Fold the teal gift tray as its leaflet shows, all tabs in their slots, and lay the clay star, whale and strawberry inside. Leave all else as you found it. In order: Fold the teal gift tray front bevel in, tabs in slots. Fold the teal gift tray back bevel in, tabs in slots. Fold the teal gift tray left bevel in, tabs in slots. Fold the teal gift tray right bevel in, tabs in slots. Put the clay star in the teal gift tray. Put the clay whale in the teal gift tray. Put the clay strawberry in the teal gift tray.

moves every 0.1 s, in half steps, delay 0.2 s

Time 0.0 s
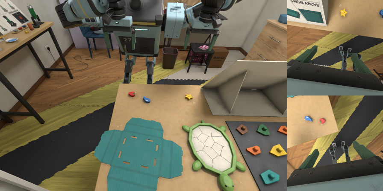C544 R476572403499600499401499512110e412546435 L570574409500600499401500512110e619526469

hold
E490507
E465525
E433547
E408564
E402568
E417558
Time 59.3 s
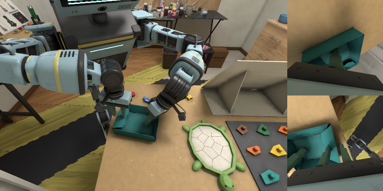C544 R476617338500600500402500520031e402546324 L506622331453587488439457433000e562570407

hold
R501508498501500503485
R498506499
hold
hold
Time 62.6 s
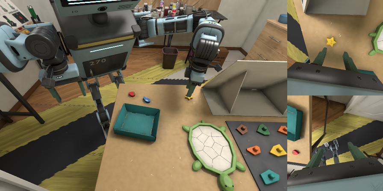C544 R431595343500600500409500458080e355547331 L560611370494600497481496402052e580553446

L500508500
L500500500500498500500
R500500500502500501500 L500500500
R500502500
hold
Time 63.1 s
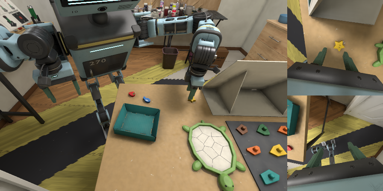C544 R427595343500600499413499452080e351548332 L562616371500600500488500401052e581555445

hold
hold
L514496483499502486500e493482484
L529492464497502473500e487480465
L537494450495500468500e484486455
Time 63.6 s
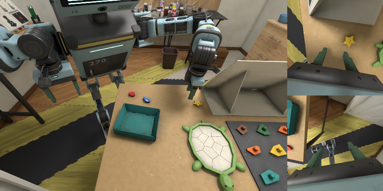C544 R427595343499600500413500451080e352548332 L562616371500600500489500401052e580555445

L540502449497500469500e482488454
L526504466497500480500e489494471
hold
L503500499
hold
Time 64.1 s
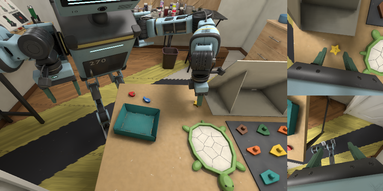C544 R427595343499600500413499451080e352548332 L570616360523597498488500401052e577551435

L500504500
L500520500500504500500
L501538498500506500500
L501534498
L501520498
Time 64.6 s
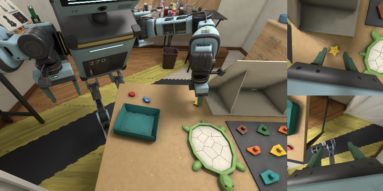C544 R427595343499600500413500451080e351548332 L571617360524597497487500401052e577552435

L500508500
hold
hold
L500500500500500500479
hold
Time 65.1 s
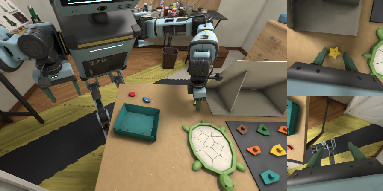C544 R427595343499600500413500451080e351548332 L571623360524597496485500401052e577554435

hold
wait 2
L500500500500500500494
L500494500
L500482500
L500468500
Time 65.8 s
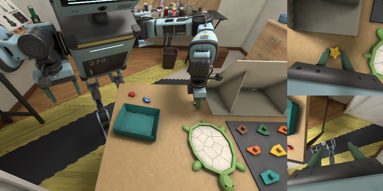C544 R427595343499600500413500451080e351548332 L571623360524597497485500401036e577554435

L500454500
L500460500e497480505
L499478502e496482503
Le498494499
hold
